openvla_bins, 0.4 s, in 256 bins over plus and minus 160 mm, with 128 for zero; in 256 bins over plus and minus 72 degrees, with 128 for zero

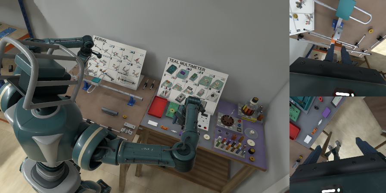R 199 177 1091, -11 70 71, 58 62 -52, 110. L -410 -193 1344, -36 62 70, -22 68 -70, 23. Base. Camera 1056, 11 -70 -71

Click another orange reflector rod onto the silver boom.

128 128 128 128 128 128 255 137 129 138 127 134 135 27 128 128 128
